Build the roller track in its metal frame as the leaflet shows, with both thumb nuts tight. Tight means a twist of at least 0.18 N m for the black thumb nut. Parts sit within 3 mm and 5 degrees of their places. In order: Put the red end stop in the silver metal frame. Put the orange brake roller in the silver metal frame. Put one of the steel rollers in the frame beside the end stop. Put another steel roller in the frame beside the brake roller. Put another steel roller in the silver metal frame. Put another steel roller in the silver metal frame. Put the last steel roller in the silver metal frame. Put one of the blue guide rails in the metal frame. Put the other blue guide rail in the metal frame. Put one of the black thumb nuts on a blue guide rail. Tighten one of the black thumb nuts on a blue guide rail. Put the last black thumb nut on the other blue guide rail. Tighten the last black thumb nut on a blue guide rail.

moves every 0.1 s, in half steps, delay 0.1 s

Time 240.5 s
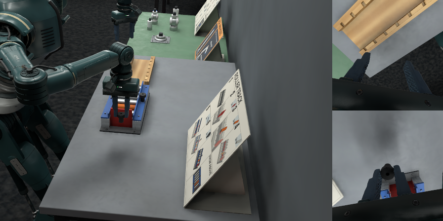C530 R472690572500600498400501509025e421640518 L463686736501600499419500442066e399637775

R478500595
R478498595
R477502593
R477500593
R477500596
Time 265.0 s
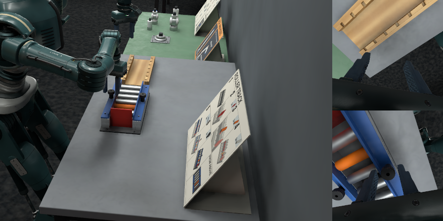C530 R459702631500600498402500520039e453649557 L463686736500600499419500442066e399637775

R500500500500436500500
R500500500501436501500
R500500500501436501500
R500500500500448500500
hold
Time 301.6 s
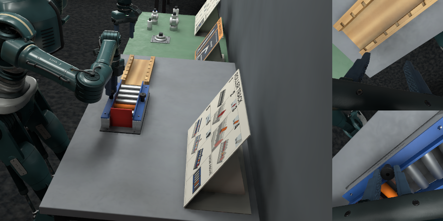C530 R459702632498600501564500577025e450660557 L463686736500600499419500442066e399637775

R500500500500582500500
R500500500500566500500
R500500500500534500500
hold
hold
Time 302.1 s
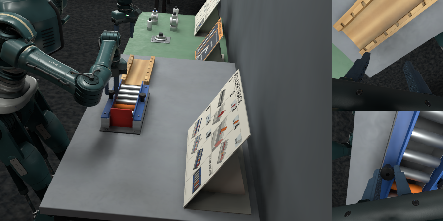C530 R459702631499600502591500542025e450662557 L463686736500600499419500442066e399637775

R500500500500500500514
hold
hold
hold
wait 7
R500500500500500500496
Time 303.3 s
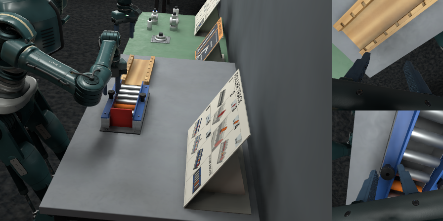C530 R459702631499600502591500542039e450662557 L463686736500600499419500442066e399637775

hold
R500500500500500500496
hold
R500500500500500500496
hold
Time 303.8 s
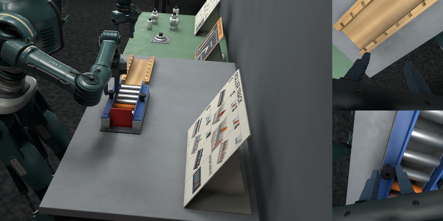C530 R459702631499600502591500542028e450662557 L463686736500600499419500442066e399637775

R500500500500500500496
hold
R500500500500500500496
hold
R500500500500500500496
hold
R500500500500500500505
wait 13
R500500500500500500515
R500500500500500500514
hold
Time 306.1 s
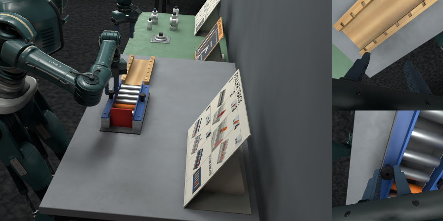C530 R459702631499600502591500542031e450662557 L463686736500600499419500442066e399637775

hold
hold
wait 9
R500500500500486500500
R500500500500462500500
R500500500500442500500
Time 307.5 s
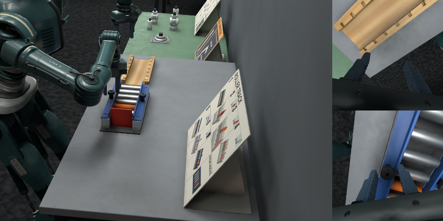C530 R459702631499600502585500552039e450661557 L463686736500600499419500442066e399637775

R500500500501436499500
R500500500501436499500
R500500500500436500500
R500500500500434500500
R500500500501434499500
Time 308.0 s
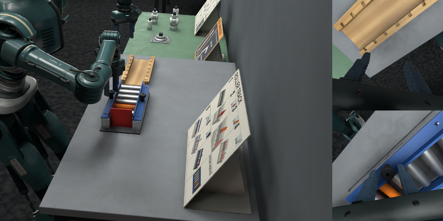C530 R459702632498600502548499588039e450658557 L463686736500600499419500442066e399637775

R500500497501436499500
R500500500500436500500
R500500500500436500500
R500500500501436499500
R500500500500436497500
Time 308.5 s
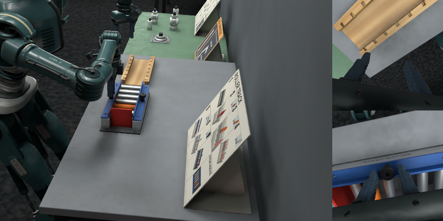C530 R459702632498600501486498599039e451656556 L463686736500600499419500442066e399637775

R500500500500434497500
R500500503500434500500
R500500500500436500500
R500498500500436500500
R500498500500436500500
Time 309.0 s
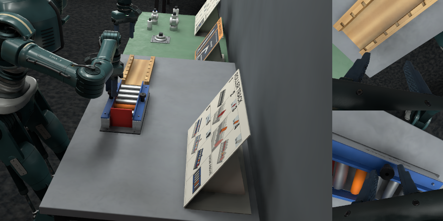C530 R459702632499600500438499579039e451654556 L463686736500600499419500442066e399637775

R500500500500436500500
R500502500501436499500
R500500500501436499500
R500500500501436499500
R500500500500436500500
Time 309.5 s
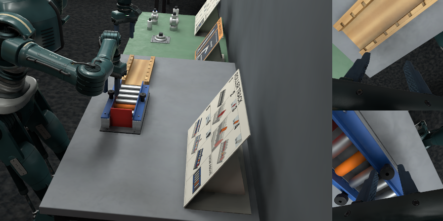C530 R458702632499600500405499532039e452652556 L463686736500600499419500442066e399637775

R500500497500434500500
R500500500500434500500
R500500500500436500500
R499500501501436499500
R500500500501450499500
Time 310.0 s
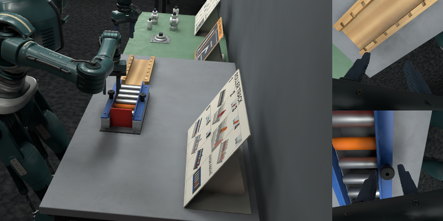C530 R458702631499600500403499474039e452650556 L463686736500600499419500442066e399637775

R500500500500474500500
hold
R501500501
hold
hold
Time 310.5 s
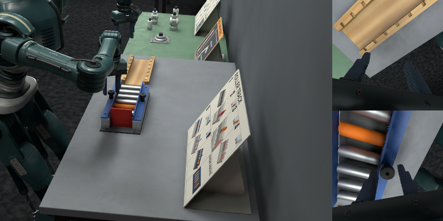C530 R458702631500600500409500458039e452650556 L463686736500600499419500442066e399637775

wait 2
R500500500500500500496
hold
R500500500500500500496
R500500500500500500496
R500500500500500500496
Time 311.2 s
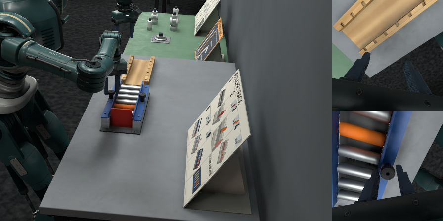C530 R458702631500600500409500458031e452650556 L463686736500600499419500442066e399637775

R501500499500500500496
R501500499500500500496
R500500500500500500496
R500500500500500500496
hold
R500500500500500500496
hold
R500500500500500500505
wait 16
R500500500500508500500
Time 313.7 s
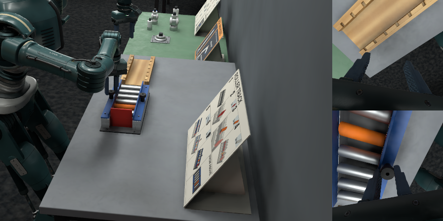C530 R458702631499600500409500458025e452650556 L463686736500600499419500442066e399637775

R500500500500520500500
R500500500500528500500
R500500500500532500500
R500500500500534500500
R500500500500532500500
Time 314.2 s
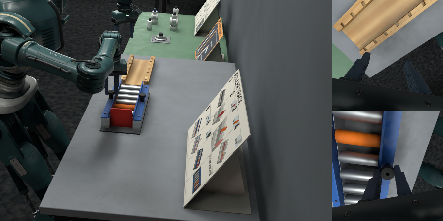C530 R458702631500600500403500478025e452650556 L463686736500600499419500442066e399637775

R500500500500532500500
R500500500500532500500
R500500500500532500500
R500500500499532501500
R500500500499532501500
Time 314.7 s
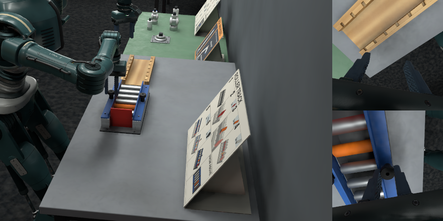C530 R459702632500600500400500507025e452651556 L463686736500600499419500442066e399637775

R500500500500532500500
R500500500500532500500
R500500500500532500500
R500500500500532500500
R500500500500532500500
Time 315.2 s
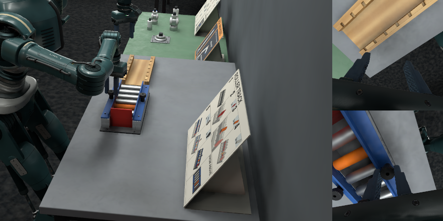C530 R459702632499600500406499535025e452652556 L463686736500600499419500442066e399637775

R500500500500532500500
R500500500500532500500
R500500500501524501500
R500500500501512501500
hold
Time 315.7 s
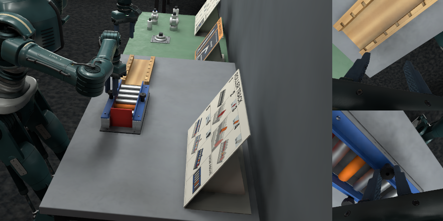C530 R459702632499600500418499557025e451653556 L463686736500600499419500442066e399637775

hold
R500500500500504500500
R500500500499530501500
R500500500499560501500
R500500500499576501500
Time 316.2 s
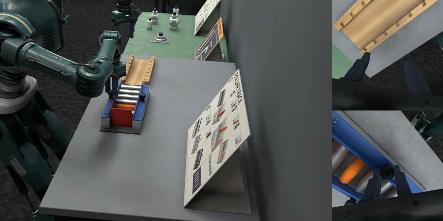C530 R459702632499600500428499569025e451654556 L463686736500600499419500442066e399637775

R500500500500576500500
R500500500500578500500
R500500500500578500500
R500500500501578501500
R500500500500578503500
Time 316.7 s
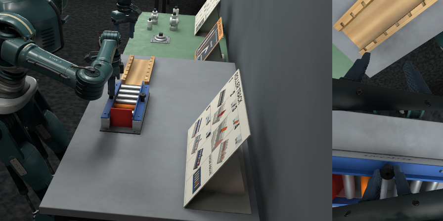C530 R459703632499600501489499599025e451657556 L463686736500600499419500442066e399637775

R500500500499576501500
R500500500500578500500
R500500500500578500500
R500500500499578501500
R500500500499578501500
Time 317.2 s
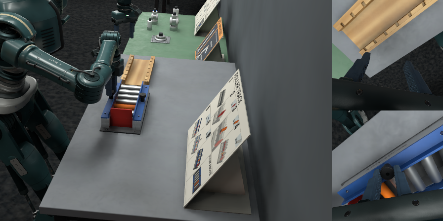C530 R460703631499600502555499584025e450660557 L463686736500600499419500442066e399637775

R500500500501578501500
R500500500501572501500
R500500500500546500500
R500500500499518501500
hold
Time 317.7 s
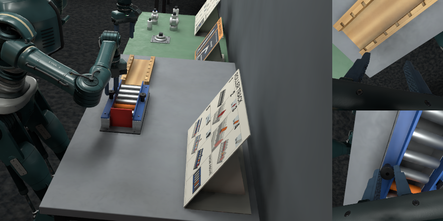C530 R460703631499600502591500542025e449663557 L463686736500600499419500442066e399637775

R500500500500500500500
hold
R500500500500500500515
R500500500500500500514
hold
hold
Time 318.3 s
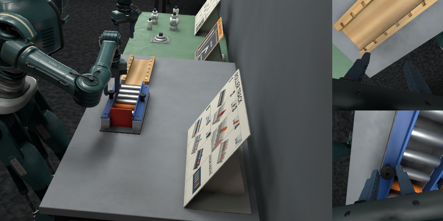C530 R460703631499600502591500542039e449663557 L463686736500600499419500442066e399637775

hold
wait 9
R500500500500486500500
R500500500500462500500
R500500500500442500500
R500500500501436499500
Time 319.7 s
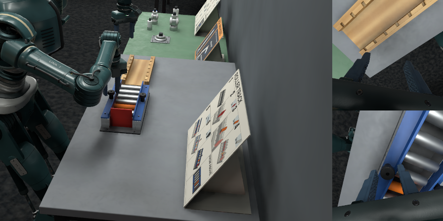C530 R460703631498600502579500562039e450661557 L463686736500600499419500442066e399637775

R500500500501436499500
R500500500500436500500
R500500500500434500500
R499500501501434499500
R500500500501436499500
